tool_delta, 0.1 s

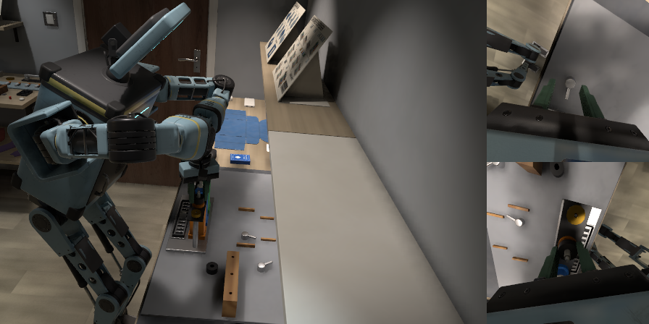R -84 665 1002, 0 100 1, -90 1 -43, 33. L -127 772 1308, -3 99 13, 98 1 20, 47. Base. Camera 831, 4 47 88, 100 -8 0

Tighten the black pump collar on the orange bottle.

R500500500500500506467 B500500500
